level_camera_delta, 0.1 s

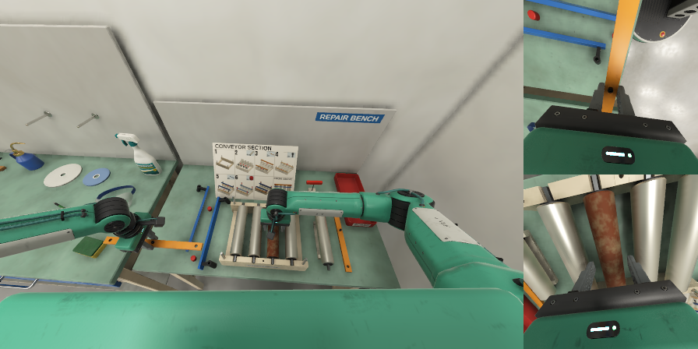R 53 711 310, 0 100 0, -100 0 7, 61. L -386 621 218, 1 100 1, -6 1 -100, 24. Base. Camera 1675, 0 76 65, 100 0 0

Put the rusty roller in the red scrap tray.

R500525500500500500500 L500499500500500500477 B500500500
